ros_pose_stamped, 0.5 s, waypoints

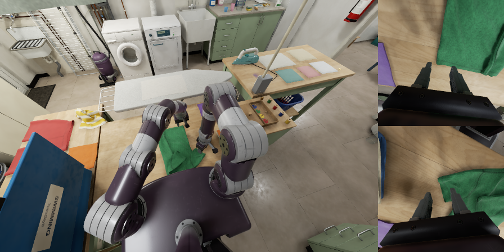R 307 -206 858, 0 0 -100, -54 84 0, 46. L 529 -125 878, 15 -4 -99, 0 100 -4, 46. Base. Camera 11 -23 1642, 53 -16 -83, -29 -96 0
right_pose: {position: {x: 0.3066, y: -0.2065, z: 0.8576}, orientation: {x: 0.279, y: -0.960, z: -0.001, w: 0.001}}
right_gripper: {position: 0.0455}
left_pose: {position: {x: 0.5292, y: -0.1252, z: 0.8782}, orientation: {x: -0.001, y: 0.997, z: -0.019, w: 0.076}}
left_gripper: {position: 0.0457}
base: {forward: 0.0000, left: 0.0000, turn_left: 0.000}

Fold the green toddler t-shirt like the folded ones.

right_pose: {position: {x: 0.2957, y: -0.2012, z: 0.8223}, orientation: {x: 0.305, y: -0.952, z: 0.000, w: -0.002}}
left_pose: {position: {x: 0.5379, y: -0.1340, z: 0.8235}, orientation: {x: 0.003, y: 0.999, z: 0.002, w: 0.042}}
base: {forward: 0.0001, left: 0.0000, turn_left: 0.000}
